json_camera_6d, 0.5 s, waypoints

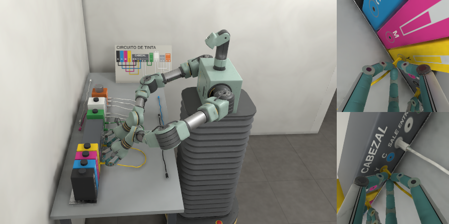R -337 186 1703, -68 64 35, 72 53 45, 9, tips 0 -21 147, 8 -2 146, -7 -4 144. L -326 266 1587, -68 64 35, -72 -52 -45, 8, tips 0 19 147, 9 -3 144, -6 0 142. Base. Camera 1181, 4 -83 -56
{"right": {"position": [-0.337, 0.186, 1.703], "rotation": [-0.101, -0.561, 0.822, 0.722, 0.527, 0.448], "gripper": 0.009, "thumb": [0.000, -0.021, 0.147], "index": [0.008, -0.002, 0.146], "middle": [-0.007, -0.004, 0.144]}, "left": {"position": [-0.326, 0.266, 1.587], "rotation": [0.102, 0.565, -0.819, -0.722, -0.525, -0.452], "gripper": 0.008, "thumb": [0.000, 0.019, 0.147], "index": [0.009, -0.003, 0.144], "middle": [-0.006, 0.000, 0.142]}, "base": [0.000, 0.000, 0.000]}

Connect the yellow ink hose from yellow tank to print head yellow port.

{"right": {"position": [-0.353, 0.184, 1.703], "rotation": [-0.103, -0.563, 0.820, 0.657, 0.580, 0.481], "gripper": 0.012, "thumb": [-0.001, -0.021, 0.147], "index": [-0.006, -0.005, 0.138], "middle": [0.007, -0.007, 0.136]}, "left": {"position": [-0.341, 0.265, 1.585], "rotation": [0.101, 0.560, -0.822, -0.660, -0.580, -0.477], "gripper": 0.005, "thumb": [0.000, 0.020, 0.146], "index": [-0.003, 0.000, 0.139], "middle": [0.008, 0.005, 0.133]}, "base": [0.000, 0.000, -0.001]}
